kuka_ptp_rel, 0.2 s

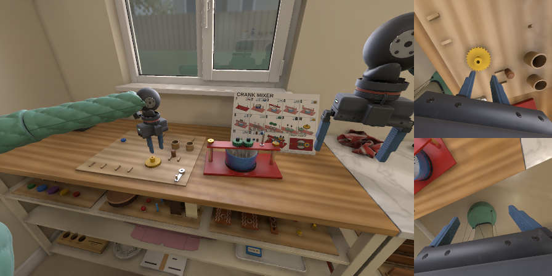R joints 114 49 -85 125 -65 99 -101, 556 -147 261, 0 0 -100, 0 -100 0, 110. L joints 98 78 -89 120 95 -96 -71, 618 459 91, 0 0 -100, 92 -39 0, 34. Torso joints 505. Base. Camera 144 36 462, 82 33 -47, 37 -93 0

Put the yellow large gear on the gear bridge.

R: PTP_REL {A1 -0.02, A2 0.02, A3 -0.01, A4 -0.04, A5 -0.01, A6 0.01, A7 -0.05}
L: PTP_REL {A1 -0.15, A2 2.01, A3 -1.43, A4 0.11, A5 -0.87, A6 1.40, A7 -0.50}
